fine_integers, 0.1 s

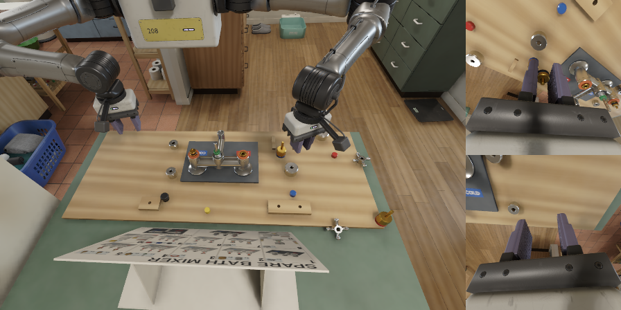R 418 -92 1029, 0 0 -100, 25 -97 0, 40. L 482 392 1021, 0 0 -100, 40 -91 0, 18. Base. Camera 889 252 1485, -62 -6 -78, -4 100 -5
41772,-9159,102886,31153,3982,-76,3978,48213,39243,102088,30736,6489,-39,1805,0,0,0

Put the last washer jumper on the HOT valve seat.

41785,-9150,102896,31155,3983,-72,3978,47849,36265,101995,31148,4134,-50,1353,0,0,0
